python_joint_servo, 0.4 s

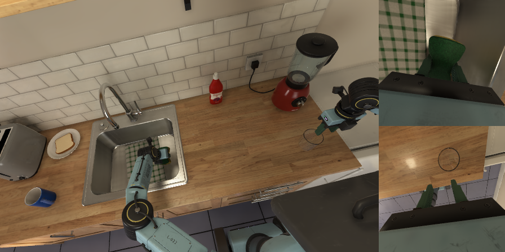R joints 111 51 -85 109 -71 105 -120, 396 -236 1130, 1 0 -100, 0 -100 0, 44. L joints 92 55 -119 65 114 -49 -3, 561 447 850, 28 -18 -94, -9 -98 16, 43. Torso joints 270. Camera 145 257 1773, 53 1 -85, -18 -98 -13
right.servo_j([1.932, 0.890, -1.489, 1.895, -1.241, 1.830, -2.086])
right.gripper.move(0.044)
left.servo_j([1.604, 0.960, -2.072, 1.135, 1.991, -0.855, -0.046])
left.gripper.move(0.043)
torso.move(0.270)

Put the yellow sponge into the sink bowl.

right.servo_j([1.931, 0.892, -1.490, 1.897, -1.242, 1.829, -2.086])
left.servo_j([1.489, 0.905, -2.072, 1.056, 2.041, -0.764, -0.101])
left.gripper.move(0.040)
